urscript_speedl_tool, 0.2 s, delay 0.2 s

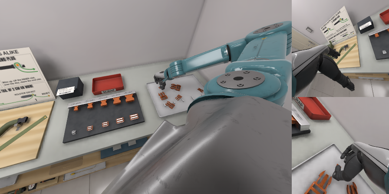R 87 497 489, 0 100 -1, -46 1 89, 15, tips 17 25 107, 17 68 107, 7 43 74. L -452 304 20, 0 100 0, 75 0 -66, 96, tips 15 12 123, 21 -106 124, 4 -106 125. Base. Head -49 52. Camera 531, 0 78 62, 100 0 0

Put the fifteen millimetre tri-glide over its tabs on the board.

speedl(in_tool([-0.015, 0.006, 0.019, 0.00, 0.00, 0.00]), a=5) # right
rq_move(214) # right
set_thumb([0.000, 0.000, 0.000]) # right
set_index([0.000, 0.000, 0.000]) # right
set_middle([0.000, 0.000, 0.000]) # right
speedl(in_tool([0.000, 0.000, 0.000, 0.00, 0.00, 0.00]), a=5) # left
rq_move(0) # left
set_thumb([0.000, 0.000, 0.000]) # left
set_index([0.000, 0.000, 0.000]) # left
set_middle([0.000, 0.000, 0.000]) # left
set_base([0.000, 0.000, 0.00])
set_head([0.00, 0.00])
